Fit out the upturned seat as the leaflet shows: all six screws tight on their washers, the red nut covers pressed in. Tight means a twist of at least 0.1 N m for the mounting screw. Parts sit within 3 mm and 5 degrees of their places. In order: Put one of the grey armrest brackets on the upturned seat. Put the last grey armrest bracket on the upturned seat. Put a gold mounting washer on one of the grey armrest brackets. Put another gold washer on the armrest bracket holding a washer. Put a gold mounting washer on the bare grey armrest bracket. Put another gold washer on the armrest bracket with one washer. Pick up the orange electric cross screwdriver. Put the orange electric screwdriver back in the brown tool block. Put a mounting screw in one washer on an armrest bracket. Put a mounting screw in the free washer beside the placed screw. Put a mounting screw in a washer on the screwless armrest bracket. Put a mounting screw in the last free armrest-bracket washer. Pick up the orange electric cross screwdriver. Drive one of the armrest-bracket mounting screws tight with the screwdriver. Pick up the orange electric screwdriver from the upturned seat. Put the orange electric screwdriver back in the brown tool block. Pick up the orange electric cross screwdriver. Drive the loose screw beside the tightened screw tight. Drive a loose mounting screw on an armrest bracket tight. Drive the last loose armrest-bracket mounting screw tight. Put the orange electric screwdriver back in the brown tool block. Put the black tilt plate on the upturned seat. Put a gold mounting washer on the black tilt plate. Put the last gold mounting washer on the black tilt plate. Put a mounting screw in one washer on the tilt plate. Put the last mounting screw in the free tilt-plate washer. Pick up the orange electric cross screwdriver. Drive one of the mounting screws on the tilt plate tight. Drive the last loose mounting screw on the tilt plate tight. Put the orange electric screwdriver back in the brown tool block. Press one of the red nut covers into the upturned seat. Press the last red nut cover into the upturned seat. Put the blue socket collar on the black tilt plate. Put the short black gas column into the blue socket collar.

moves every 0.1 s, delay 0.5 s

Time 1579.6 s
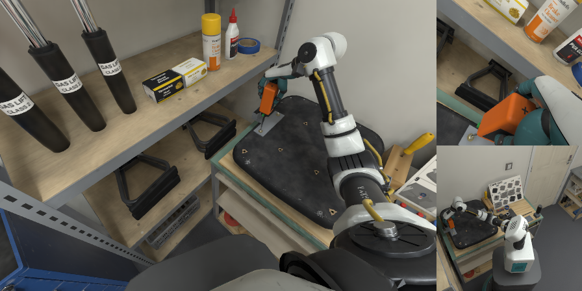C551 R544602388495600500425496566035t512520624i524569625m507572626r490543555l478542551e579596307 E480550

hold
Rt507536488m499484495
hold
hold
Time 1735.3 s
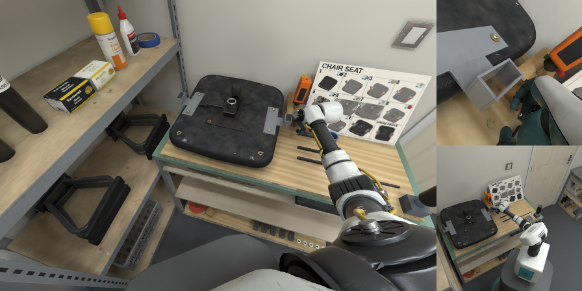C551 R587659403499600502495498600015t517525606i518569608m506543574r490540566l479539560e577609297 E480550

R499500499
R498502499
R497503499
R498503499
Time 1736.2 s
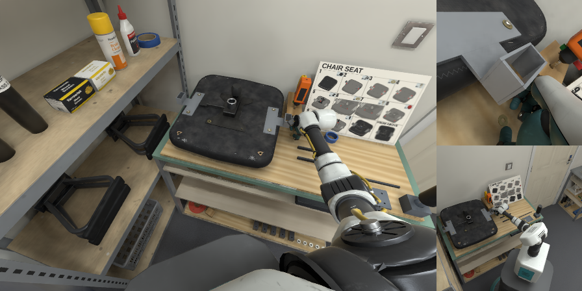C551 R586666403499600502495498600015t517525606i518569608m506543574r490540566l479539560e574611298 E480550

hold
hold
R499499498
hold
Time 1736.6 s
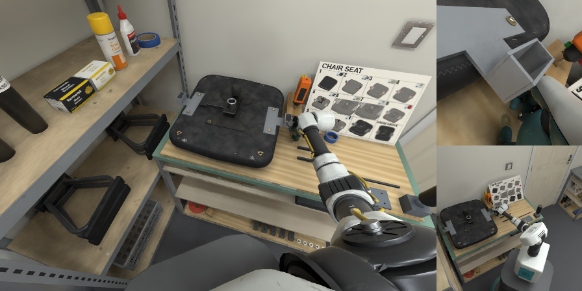C551 R586668403499600502495498600015t517525606i518569608m506543574r490540566l479539560e573611299 E480550

R499500499
hold
R499500499
hold
R500500498
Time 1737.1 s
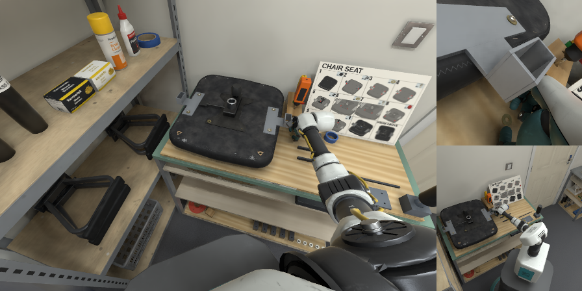C551 R586668403499600502495498600015t517525606i518569608m506543574r490540566l479539560e573611299 E480550

hold
Ri499500500
hold
hold
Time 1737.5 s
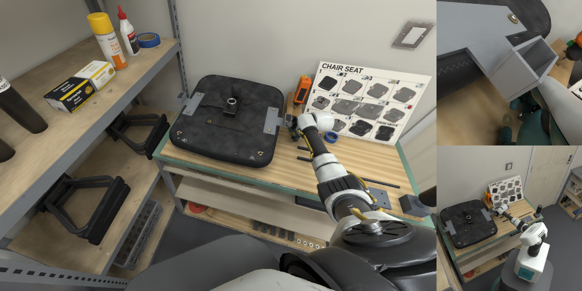C551 R586669403499600502495498600015t517525606i518569608m506543574r490540566l479539560e572611299 E480550

hold
Rt500500501
R500500498
hold
Rt499500501
hold
R499499499i500499500
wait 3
Rt500505500i501495500
hold
Ri500495500
Ri500495500
Rt500502500i500495500
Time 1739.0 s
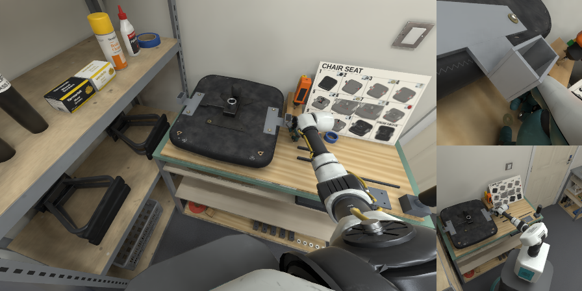C551 R586669403499600502495498600014t517526607i517568608m506543574r490540566l479539560e572611299 E480550

Rt500498500i501495500
Rt500497500i501495500
Ri501495500
R499499498i500495500
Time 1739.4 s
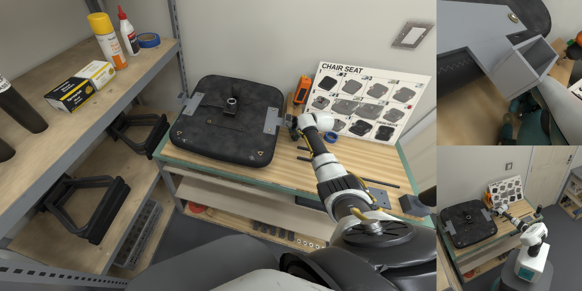C551 R586669403499600502495498600008t517530606i518563608m506543574r490540566l479539560e572611299 E480550

Ri500498500
Rt500503499i500499499l500500499
Rt501505498i501498498m500500497r500500497l500500497
hold
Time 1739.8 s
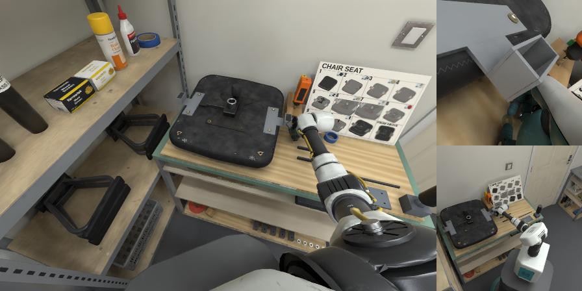C551 R586669403499600502495498600006t517529606i519557608m506543574r490540566l479539560e572611299 E480550

Rm500500497r500500497
Rm500500497r500500497l501501498
Rt499502499i500495498m500500497l501501498
hold
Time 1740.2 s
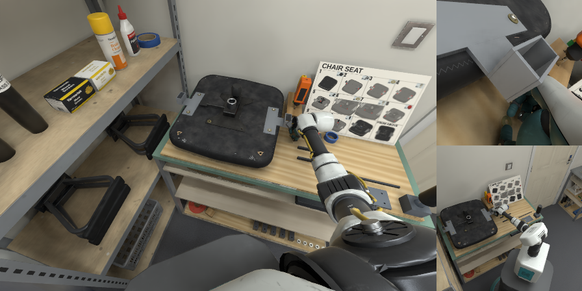C551 R586669403499600502495498600006t517528606i519556608m506543574r490540566l479539559e572611299 E480550

Rm500500497r500501497l500500498
R500498499
R500496499
R500492498m500501498r499501499l500501498
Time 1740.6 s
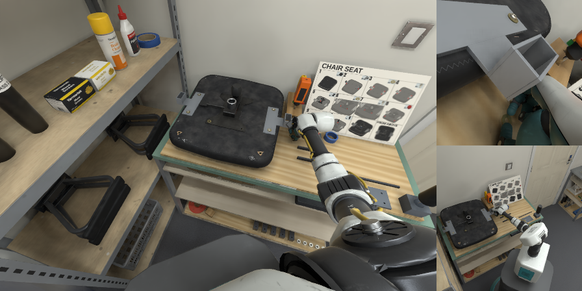C551 R586669403499600502495498600005t518530606i519557608m506543570r490540562l479540556e573611299 E480550

R499489498
R499487498
R499487499t500502498i501495497r500501499
R499487499
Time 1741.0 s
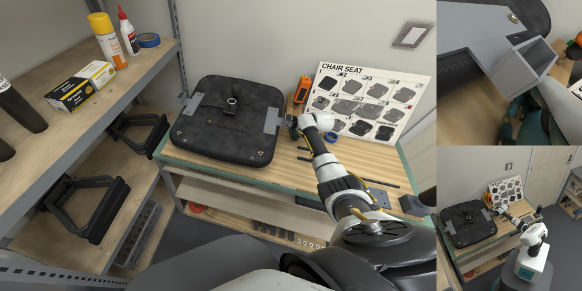C551 R586669403499600502495498600005t518530607i518557608m506543566r490541559l479540554e573611299 E480550

R499489498
R499492498
hold
hold
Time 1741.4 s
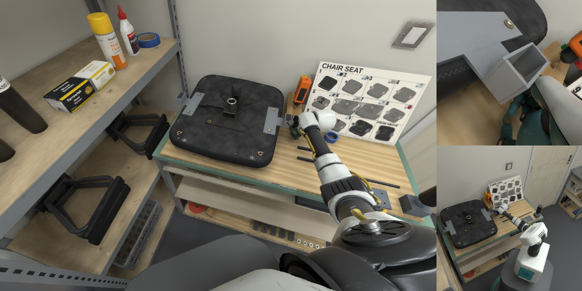C551 R586665402499600502495498600005t517530607i518557608m506544565r490541558l479541552e574611298 E480550

hold
hold
R501490497
R503480495
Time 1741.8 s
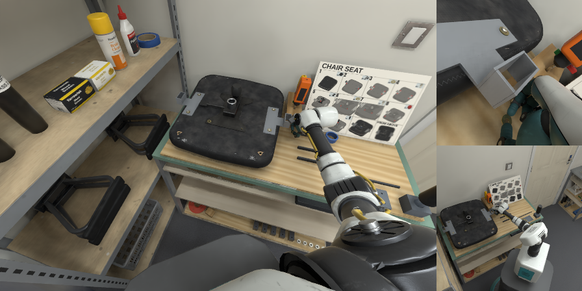C551 R586662402499600502495498600005t518530607i518557608m506544565r490542557l479541552e576610297 E480550

R504469492501499500500
R503462489501498500500
R502455488500495500500
R501453488499493500500
R497453489500490500500
R492456489500487500500
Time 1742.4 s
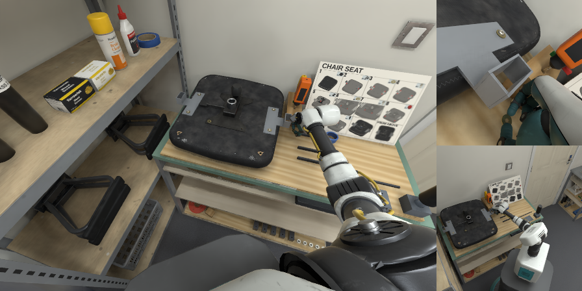C551 R586659402499600502495498600005t518530607i518557608m506544565r490542557l479541552e578609296 E480550

R481466490499484500500
R470477492499483500500
R462488494499482500500
R458493495499482500500
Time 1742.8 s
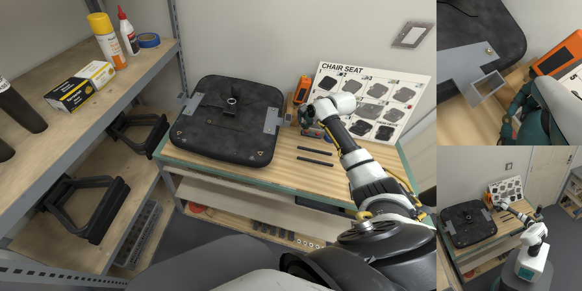C551 R593638395500600503490497599005t518530607i518557608m506544565r490542557l479541552e595597289 E480550

R456497496499482500500t499502498
R457497497499482500500
R457498497499482500500
R457500497499482500500t499501498
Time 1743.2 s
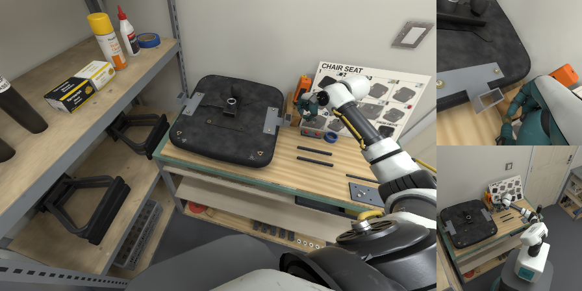C551 R586625392500600503469497595005t518530607i518557608m506544565r490542557l479541552e602589288 E480550

R457502497500482500500t499500499i501497498m500500501r500500501l500500501
R458504498500482500500m500500502r500500502l500499502
R459507499500483500500
R459510500500483500500m500500502r500500502
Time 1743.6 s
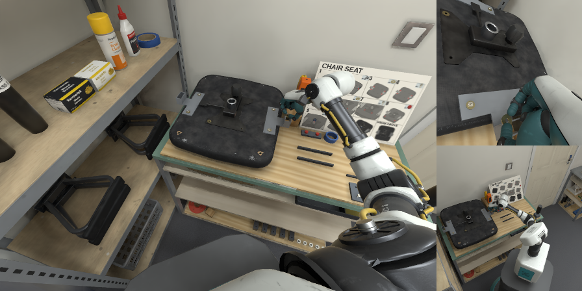C551 R569623390500600501446499584005t517530607i518557608m506544565r490542557l479541552e594596293 E480550

R458514501500482500500
R459517502500483500500
R466520503500488500500
R475521503500492500500
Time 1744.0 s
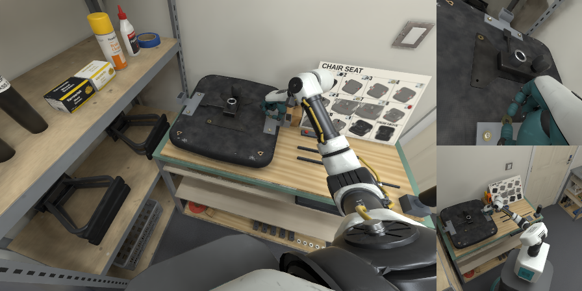C551 R546629392500600501426499567006t517529607i519557608m506544565r490542558l478541553e575607302 E480550

R484519503
R491514502
R496507501
hold
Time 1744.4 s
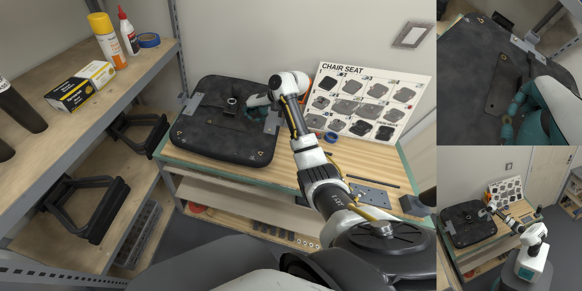C551 R529635393499600500412499547006t517529607i519557608m506544567r490542560l478540554e559611308 E480550

hold
hold
R500499498
R500501498
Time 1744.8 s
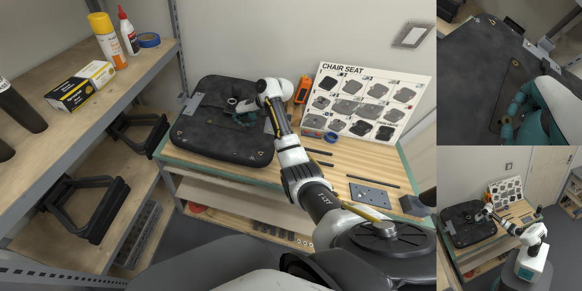C551 R522643395499600500409499541006t517529607i519557608m506544567r490542560l478540554e550612309 E480550

R499503498
R499504498
R499504498
R500503499
R500503499
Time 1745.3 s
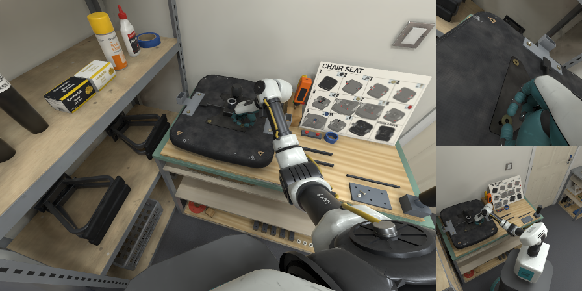C551 R522644395499600500409499541006t517529607i519557608m506544567r490542560l478540554e550612309 E480550

R500502499
hold
R499500498
hold
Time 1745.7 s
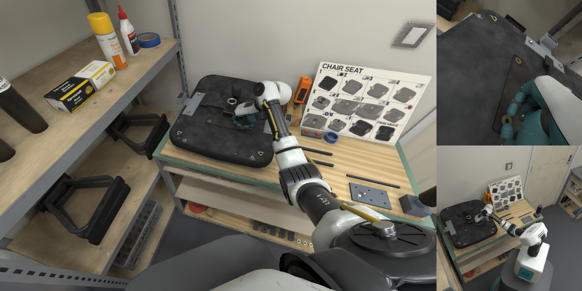C551 R522646395499600500409499541006t517529607i519557608m506544567r490542560l478540554e550612308 E480550

hold
hold
hold
R500499499
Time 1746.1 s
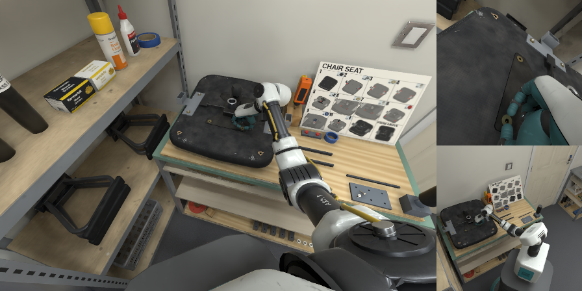C551 R522648395499600500409499541006t517529607i519557608m506544567r490542560l478540554e550613308 E480550

hold
R499499499
R499499499
hold
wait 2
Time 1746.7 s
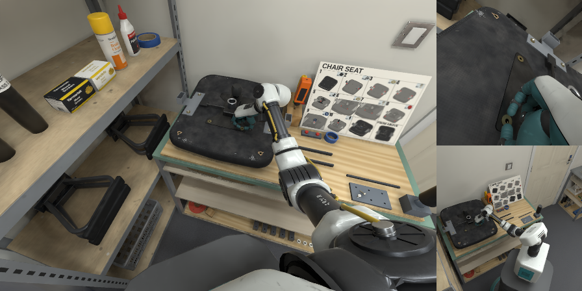C551 R522648395499600500409499541006t517529607i519557608m506544567r490542560l478540554e550613308 E480550

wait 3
Rt500502498
Ri500497499r500500499
R499498500t500503498m500500499
Rr500500498l500501499
R499499499m500500498
Ri501496498
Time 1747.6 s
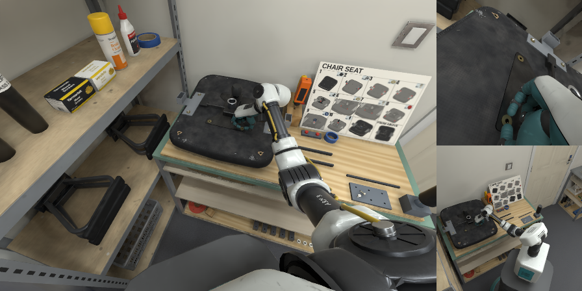C551 R522648395499600500409499541006t517529607i519557608m506544567r490542560l478540554e549613308 E480550

Rr500501499l501500499
Rm500500499
hold
hold
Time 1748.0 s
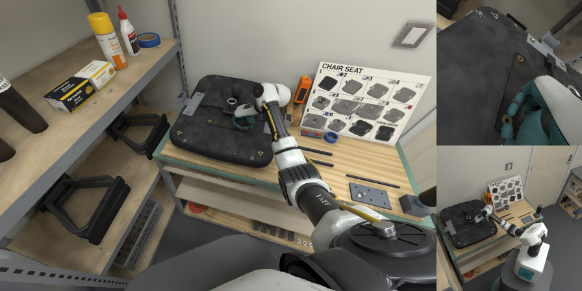C551 R521648395499600500409499541006t517530606i518557608m507544567r490542559l478540554e549613309 E480550

hold
hold
hold
hold
hold
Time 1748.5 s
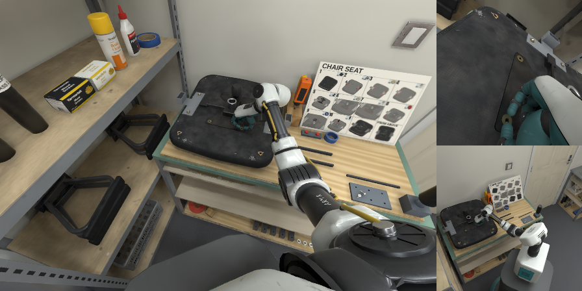C551 R521648395499600500409499541005t517530606i519557608m507544565r490543558l479541552e549613308 E480550

hold
hold
R500498499
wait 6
Rt500501499i500498499
Rt500499500i500499500
Rt500498500i500502500
Rt500495501i500505500
Rt500493501i499512500m500500502r500500502l500499502
Rt500498500i499510500m500499505
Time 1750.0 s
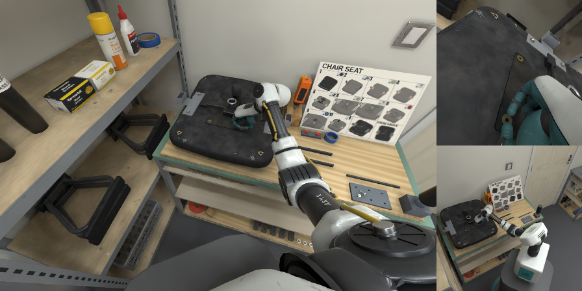C551 R522648395499600500409499541005t517530606i519557608m507544565r490543558l479541552e549613309 E480550

Ri499506500m500499507r500497504l500499505
Rm500500506r500498504
Rm500500504r500500503l500499504
Rm500500503r500501503
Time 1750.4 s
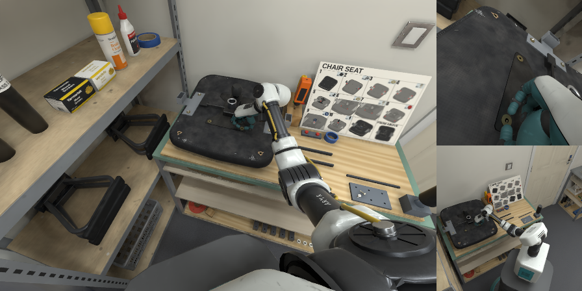C551 R522648395499600500409499541010t517527607i519560608m507544565r490543558l479541552e549613308 E480550

Rr500500502l500500502
Rr500499503
Rr500499501
R500498498r500500501
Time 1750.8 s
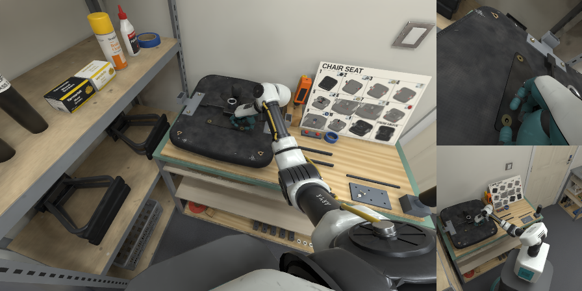C551 R522648395499600500409499541015t517526606i518568608m507543572r490540562l479540557e549613308 E480550

hold
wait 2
R499496499
R499492499
R499488499
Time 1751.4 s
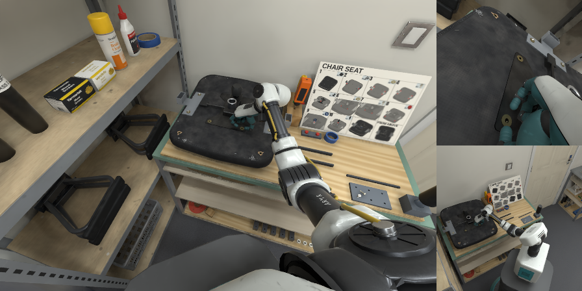C551 R522648395499600500409499541015t517526606i518568608m507543574r490540566l478539559e549613308 E480550

R500485499
R500483499
R499484499
R499490499
hold
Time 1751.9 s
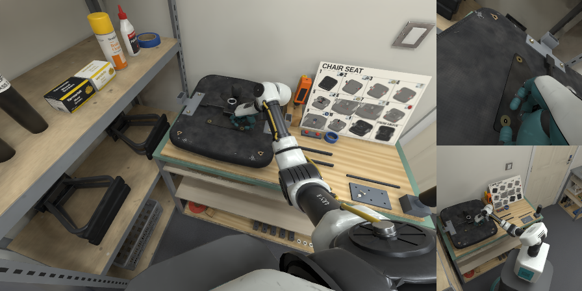C551 R522647395499600500409499541015t517526606i518568608m507543574r490541566l478539559e550613308 E480550

hold
hold
R502492496
R505485494
